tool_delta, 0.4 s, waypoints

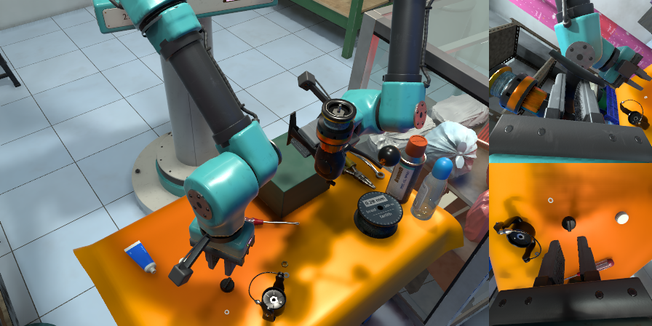R -36 636 395, 0 100 0, -91 -1 42, 21. L 103 456 508, -69 -21 -69, -38 92 9, 16. Camera 731, 0 71 71, 100 0 0

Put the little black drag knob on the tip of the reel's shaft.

R501497542500500500500 L500499500501500501484
